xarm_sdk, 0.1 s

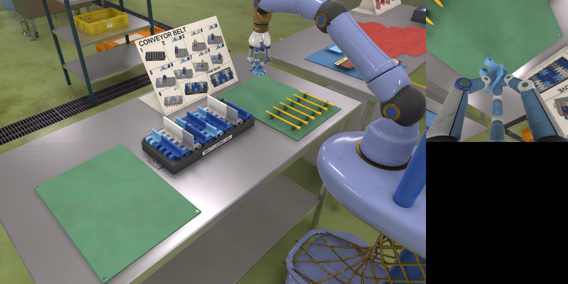R 670 -122 109, 0 0 -100, 96 29 0, 1, tips 0 -12 145, 5 5 145, -5 5 144. Base. Camera -133 914 725, 56 -54 -62, -69 -72 0
arm.set_servo_cartesian([669.9, -121.7, 109.3, 179.8, 0.3, 106.8])
arm.set_gripper_position(6)
arm.move_thumb(0.0, -11.6, 145.5)
arm.move_index(5.2, 4.5, 144.6)
arm.move_middle(-5.4, 4.6, 144.4)
base.move(0.0, 0.0, 0.0)

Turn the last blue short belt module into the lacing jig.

arm.set_servo_cartesian([665.4, -97.1, 110.4, 180.5, 0.3, 115.5])
arm.set_gripper_position(88)
arm.move_thumb(0.0, 8.4, 133.4)
arm.move_index(-16.7, -9.5, 125.7)
arm.move_middle(16.4, -9.5, 125.6)
base.move(0.0, -0.2, 0.0)
